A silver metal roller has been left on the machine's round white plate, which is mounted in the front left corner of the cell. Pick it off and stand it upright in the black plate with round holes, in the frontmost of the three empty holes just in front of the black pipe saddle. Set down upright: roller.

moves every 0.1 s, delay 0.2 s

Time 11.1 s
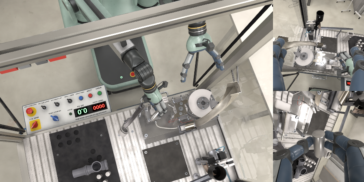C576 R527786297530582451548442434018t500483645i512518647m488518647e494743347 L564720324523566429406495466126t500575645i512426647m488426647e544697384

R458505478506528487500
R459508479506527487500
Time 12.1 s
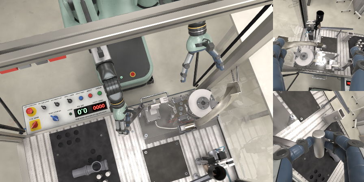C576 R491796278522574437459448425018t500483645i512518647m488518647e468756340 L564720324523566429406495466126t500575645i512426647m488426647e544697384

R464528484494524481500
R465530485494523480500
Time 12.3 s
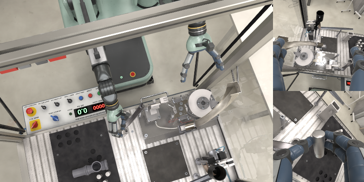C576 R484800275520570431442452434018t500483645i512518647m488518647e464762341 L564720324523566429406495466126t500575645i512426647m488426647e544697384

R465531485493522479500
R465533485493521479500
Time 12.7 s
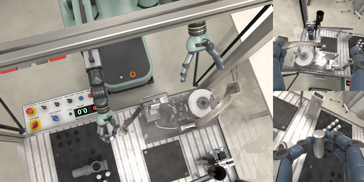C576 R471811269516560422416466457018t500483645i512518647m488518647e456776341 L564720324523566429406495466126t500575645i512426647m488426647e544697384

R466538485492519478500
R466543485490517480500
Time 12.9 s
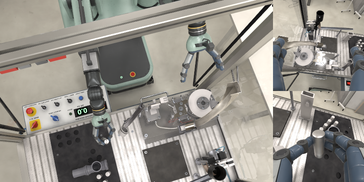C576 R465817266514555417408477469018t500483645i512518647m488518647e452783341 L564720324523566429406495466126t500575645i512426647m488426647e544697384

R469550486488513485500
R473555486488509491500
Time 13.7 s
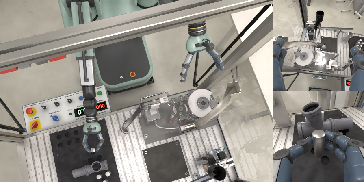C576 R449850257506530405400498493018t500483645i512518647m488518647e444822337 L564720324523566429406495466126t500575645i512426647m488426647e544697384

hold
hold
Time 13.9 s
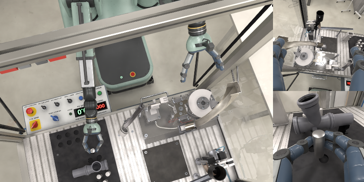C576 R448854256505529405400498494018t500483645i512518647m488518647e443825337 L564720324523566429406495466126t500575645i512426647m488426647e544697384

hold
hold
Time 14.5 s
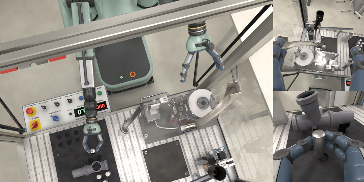C576 R448854256505530405400498494018t500483645i512518647m488518646e443825337 L564720324523566429406495466126t500575645i512426647m488426647e544697384

hold
R500500500
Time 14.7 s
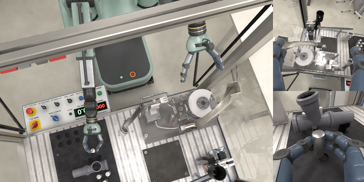C576 R448854256505530405400498494018t500482645i512517646m488518646e444824337 L564720324523566429406495466126t500575645i512426647m488426647e544697384

R498501500500501500500
R497503499
R496504499
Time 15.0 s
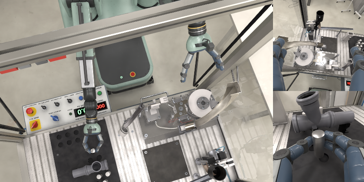C576 R448854256505530405400498494018t500482645i512517646m488517646e444825337 L564720324523566429406495466126t500575645i512426647m488426647e544697384

R496504499
R496504499499501500500
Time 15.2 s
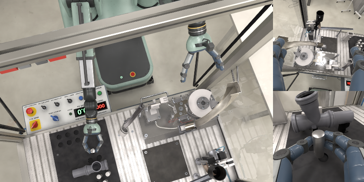C576 R447855256505530405400498494018t500482645i512517646m488517646e443825336 L564720324523566429406495466126t500575645i512426647m488426647e544697384

R496504499
R496505499
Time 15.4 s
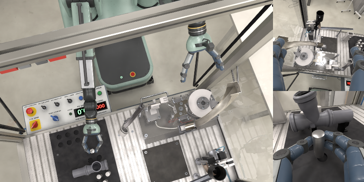C576 R447856256504530405400498495018t500482645i512517646m488517646e443826336 L564720324523566429406495466126t500575645i512426647m488426647e544697384

R497505500
R498505500
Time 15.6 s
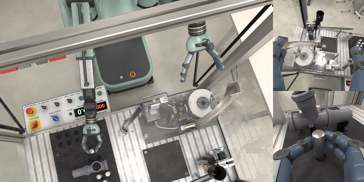C576 R446857256504529404400498495018t500482645i512517646m488517646e442827336 L564720324523566429406495466126t500575645i512426647m488426647e544697384

R499505500
R499505500
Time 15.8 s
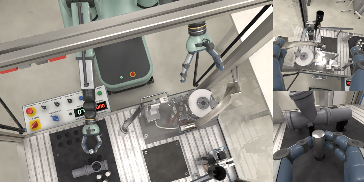C576 R445858256504529404400498495018t500482645i512517646m488517646e442828336 L564720324523566429406495466126t500575645i512426647m488426647e544697384

R500505500
R500505500
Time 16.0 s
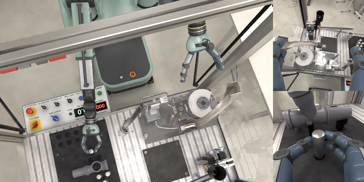C576 R445859256504529404400498495018t500482645i512517646m488517646e442829336 L564720324523566429406495466126t500575645i512426647m488426647e544697384

R500506500
R500506500
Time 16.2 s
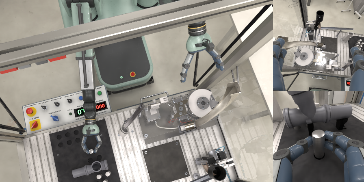C576 R445860256504529404400498495018t500482645i512517646m488517646e442830336 L564720324523566429406495466126t500575645i512426647m488426647e544697384

R500505500
hold
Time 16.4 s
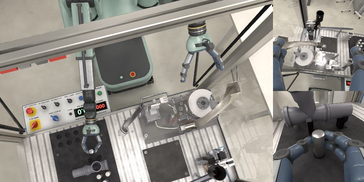C576 R445861256504529404400498495018t500482645i512517646m488517646e442831336 L564720324523566429406495466126t500575645i512426647m488426647e544697384

hold
R500499500
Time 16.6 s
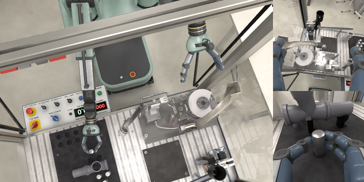C576 R445862255504529404400498495018t500482645i512517646m488517646e442832335 L564720324523566429406495466126t500575645i512426647m488426647e544697384

hold
hold
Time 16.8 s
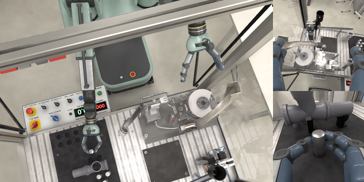C576 R445862256504529404400498495018t500482645i512517646m488517646e442832335 L564720324523566429406495466126t500575645i512426647m488426647e544697384

hold
hold
hold
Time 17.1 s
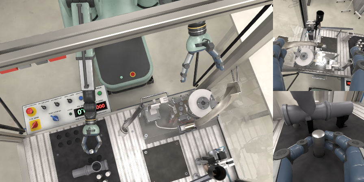C576 R445862255504529404400498495018t500482645i512517646m488517646e442831335 L564720324523566429406495466126t500575645i512426647m488426647e544697384

Rt500512496i500490497m500490497
Rt500505499i500496499m500496499
Rt500499500i500501500m500501500
Rt500497500i500503500m500503500
Rt500495500i500505500m500505500
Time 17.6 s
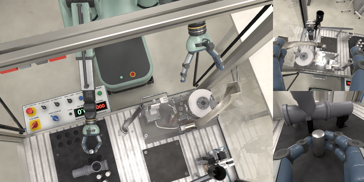C576 R445862256504529404400498495020t500481646i512518647m488518647e442831335 L564720324523566429406495466126t500575645i512426647m488426647e544697384

Rt500488500i500512500m500512500
Ri500510500m500510500
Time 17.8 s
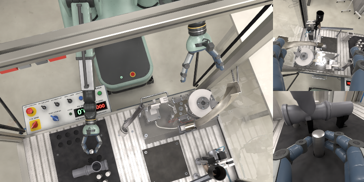C576 R445862256504529404400498495024t500479646i512520647m488520646e442831335 L564720324523566429406495466126t500575645i512426647m488426647e544697384

Rt500493500i500507500m500507500
Ri500502500m500502500
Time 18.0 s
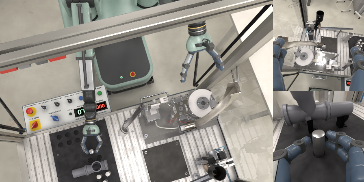C576 R445862255504529404400498495039t500471646i512528647m488528647e442831335 L564720324523566429406495466126t500575645i512426647m488426647e544697384

hold
R500499501
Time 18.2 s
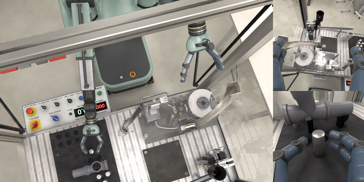C576 R445862255504529404400498495044t500469646i512530647m488530647e442831335 L564720324523566429406495466126t500575645i512426647m488426647e544697384

R500497506
R500493512
R500488519
R500483523
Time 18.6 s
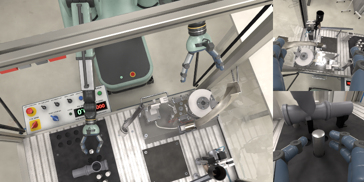C576 R445861257504529404400498495044t500469646i512530647m488530647e442831337 L564720324523566429406495466126t500575645i512426647m488426647e544697384

R499478525
R499475524
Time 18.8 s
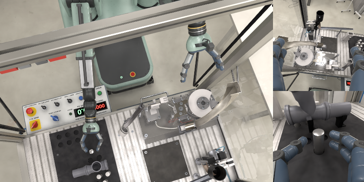C576 R445859260504529404400498495044t500469646i512530647m488530647e442828341 L564720324523566429406495466126t500575645i512426647m488426647e544697384

R499476521
R500479516
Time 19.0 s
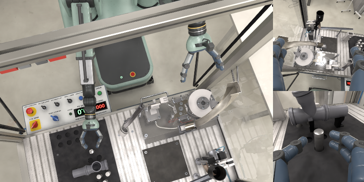C576 R445855265504529404400498495044t500469646i512530647m488530647e442824346 L564720324523566429406495466126t500575645i512426647m488426647e544697384

R500486510
hold
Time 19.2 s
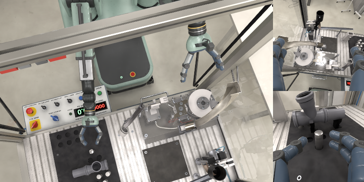C576 R445851268504529404400498495044t500469646i512530647m488530647e441821349 L564720324523566429406495466126t500575645i512426647m488426647e544697384

hold
R500499500
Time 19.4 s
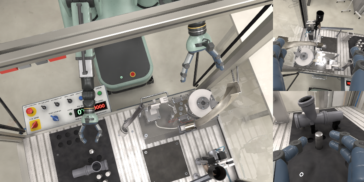C576 R445849270504529404400498495044t500469646i512530647m488530647e441819350 L564720324523566429406495466126t500575645i512426647m488426647e544697384

hold
hold
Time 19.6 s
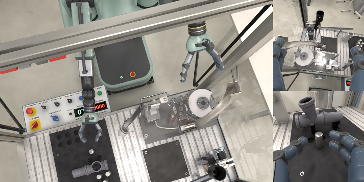C576 R445849270504529404400498495044t500469646i512530647m488530647e441819350 L564720324523566429406495466126t500575645i512426647m488426647e544697384

hold
hold
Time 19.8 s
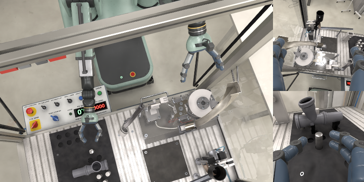C576 R445849270504529404400498495044t500469646i512530647m488530647e441819350 L564720324523566429406495466126t500575645i512426647m488426647e544697384

hold
hold
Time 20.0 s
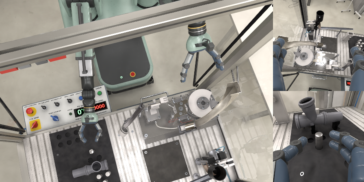C576 R445849270504529404400498495044t500469646i512530647m488530647e441819350 L564720324523566429406495466126t500575645i512426647m488426647e544697384

hold
hold
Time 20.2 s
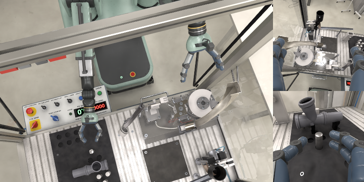C576 R445849270504529404400498495044t500469646i512530647m488530647e441819350 L564720324523566429406495466126t500575645i512426647m488426647e544697384

done
